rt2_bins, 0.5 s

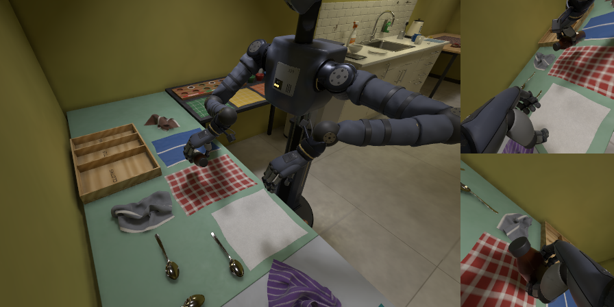R 540 -36 135, 10 -14 -99, 96 -24 13, 45, tips 15 16 124, 21 74 125, 4 77 125, -13 75 122, -28 71 109. L 418 299 204, 0 0 -100, -89 46 0, 44, tips 15 -17 124, 21 -77 125, 4 -76 125, -12 -77 122, -27 -80 110. Base. Camera 860 634 732, -47 -64 -61, -82 58 2

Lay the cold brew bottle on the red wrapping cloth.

0 102 139 104 86 153 145 175 128 128 128 128 128 128 128 128 128 128 128 128 128 128 128 128 128 128 128 128 128 136 128 128 128 128 128 128 128 128 128 128 128 128 128 128 128 128 128 128
